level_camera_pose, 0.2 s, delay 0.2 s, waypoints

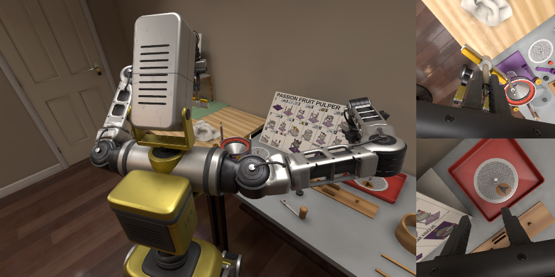R 550 539 670, 31 95 7, 28 -2 -96, 48. L -84 314 938, 1 100 0, 99 -1 -15, 11. Base. Camera 704, -5 54 84, 100 10 0
R638635417531595507528498404048 L479578484501600500599499485011 B500500500

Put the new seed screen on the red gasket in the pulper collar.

R613635425530595507528498404048 L479578484501600500599499485000
